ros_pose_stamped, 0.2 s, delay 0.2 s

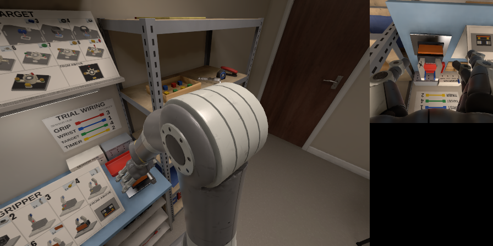R 506 25 166, 41 6 -91, -11 99 2, 107, tips 0 -66 175, 30 93 177, 0 64 178, -30 93 177. Base. Camera 11 104 801, 65 -48 -59, -59 -80 0
pose: {position: {x: 0.5058, y: 0.0245, z: 0.1656}, orientation: {x: -0.052, y: 0.975, z: 0.021, w: 0.213}}
gripper: {position: 0.1068}
thumb: {thumb_x: 0.0000, thumb_y: -0.0662, thumb_z: 0.1755}
index: {index_x: 0.0303, index_y: 0.0935, index_z: 0.1771}
middle: {middle_x: 0.0000, middle_y: 0.0639, middle_z: 0.1782}
ring: {ring_x: -0.0303, ring_y: 0.0933, ring_z: 0.1767}
base: {forward: 0.0000, left: 0.0000, turn_left: 0.000}

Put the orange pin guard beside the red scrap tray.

pose: {position: {x: 0.5060, y: 0.0246, z: 0.1433}, orientation: {x: -0.052, y: 0.975, z: 0.021, w: 0.213}}
gripper: {position: 0.1070}
thumb: {thumb_x: 0.0000, thumb_y: -0.0661, thumb_z: 0.1756}
index: {index_x: 0.0303, index_y: 0.0934, index_z: 0.1769}
middle: {middle_x: 0.0000, middle_y: 0.0635, middle_z: 0.1780}
ring: {ring_x: -0.0303, ring_y: 0.0936, ring_z: 0.1767}
base: {forward: 0.0002, left: 0.0000, turn_left: 0.000}
